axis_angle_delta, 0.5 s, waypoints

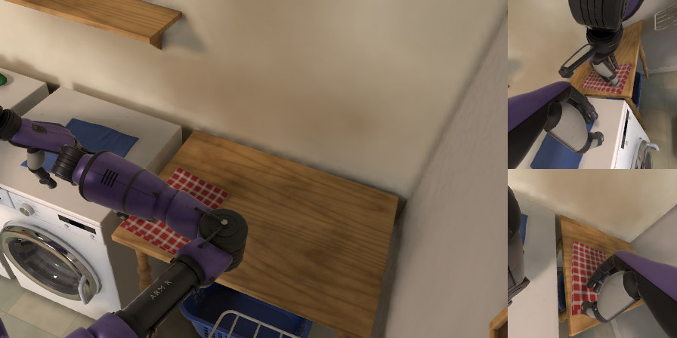R 723 -108 64, 0 -1 -100, 78 -62 0, 41, tips 26 49 218, 37 115 219, 7 116 219, -22 116 213, -48 120 191. L 688 129 134, 0 0 -100, -71 71 0, 40, tips 26 -49 217, 36 -115 220, 7 -115 219, -22 -116 213, -48 -120 191. Camera -43 -713 1222, 68 19 -70, 36 -93 9

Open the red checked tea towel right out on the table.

right position: 1.4 0.3 -3.2; rotation: 0.35 -0.19 -0.92 0.6; gripper: 4.1; thumb: 0.0 0.0 0.1; index: 0.0 0.0 0.0; middle: 0.0 0.0 0.0; ring: 0.0 0.0 0.0; little: 0.0 0.0 0.0
left position: 0.0 0.0 -0.1; gripper: 4.0; thumb: 0.0 0.0 0.0; index: 0.0 0.0 0.0; ring: 0.0 0.0 0.0; little: 0.0 0.0 0.0
